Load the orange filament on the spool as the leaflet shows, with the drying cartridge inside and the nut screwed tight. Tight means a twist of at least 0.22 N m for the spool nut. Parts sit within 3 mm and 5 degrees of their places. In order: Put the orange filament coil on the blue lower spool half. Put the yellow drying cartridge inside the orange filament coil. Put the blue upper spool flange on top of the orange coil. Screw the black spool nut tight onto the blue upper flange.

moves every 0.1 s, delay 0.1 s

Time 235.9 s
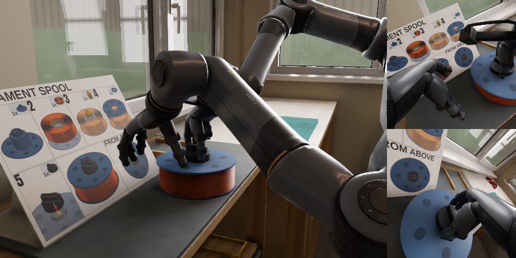C514 R504571473500600500476500597060t517504624i527580625m506580625r486543556e569485508 L484559432516595525584500446096t517513622i529394623m506393625r482393621e553552346

R500499500500503500500
hold
hold
hold
hold
hold
R500498500
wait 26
R500499500500502500500
R499499500500504500500
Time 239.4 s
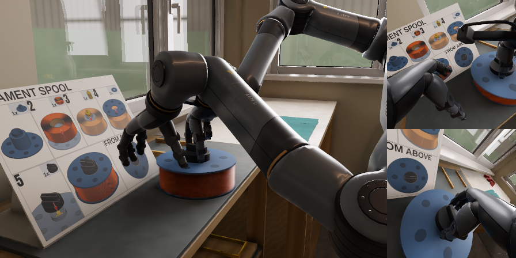C514 R504571473500600500479500598060t516504624i527580625m506580625r486543556e569485507 L484559432516595525584500446096t517513622i529394623m506393625r482393621e553552346

R499499500499505500500
R500499500499507500500
R501499500500510500500
R501499500500511500500
R501499500500511500500
